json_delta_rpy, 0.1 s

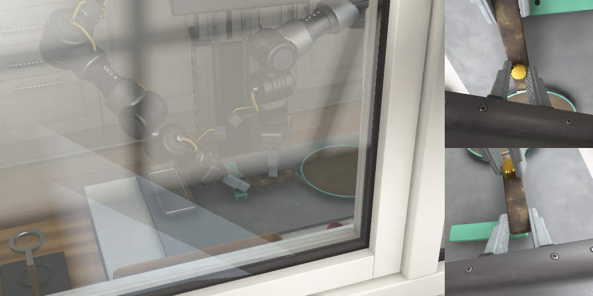R 537 -89 59, -9 76 -64, 99 13 0, 29. L 527 -12 79, 2 1 -100, -95 30 -1, 23. Camera 1884 -330 1003, -84 13 -53, 17 98 -4

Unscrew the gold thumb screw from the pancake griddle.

{"right": {"grip": 0.00}, "left": {"position": {"x": -0.1, "y": -0.5, "z": 0.0}, "rotation": {"roll": 0.0, "pitch": 0.1, "yaw": 8.5}, "grip": 0.18}}
